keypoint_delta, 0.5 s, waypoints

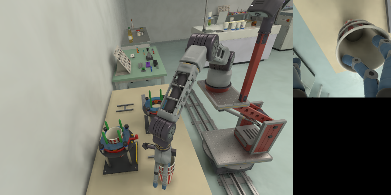R 11 646 373, -2 100 0, 29 1 96, 126, tips 18 -89 139, 18 60 149, -18 7 145, -18 -87 140. Base. Camera 830, -6 56 82, 99 11 0

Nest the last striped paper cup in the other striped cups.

R499503500500500499500500499t500501500i500504497m500506499r500500500 B500500500
